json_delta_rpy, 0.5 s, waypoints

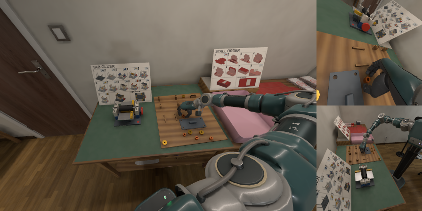R 426 -428 27, 1 0 -100, 89 46 1, 28, tips 15 26 124, 23 68 125, 6 70 125, -10 40 66, -22 39 59. Base. Head -30 47. Camera 121 -46 620, 59 -34 -73, -50 -86 0

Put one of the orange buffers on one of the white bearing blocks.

{"arm": {"position": {"x": -0.5, "y": -0.1, "z": -1.1}, "rotation": {"roll": 0.3, "pitch": 0.0, "yaw": -0.9}, "grip": 0.25, "thumb": {"thumb_x": 0.0, "thumb_y": 3.1, "thumb_z": 0.0}, "index": {"index_x": 0.0, "index_y": -3.9, "index_z": 0.7}, "middle": {"middle_x": 0.0, "middle_y": -3.2, "middle_z": 0.8}, "ring": {"ring_x": 0.0, "ring_y": 0.0, "ring_z": 0.5}, "little": {"little_x": 0.3, "little_y": -0.3, "little_z": 0.1}}, "base": {"forward": -0.3, "left": 0.1, "turn_left": 0.0}}
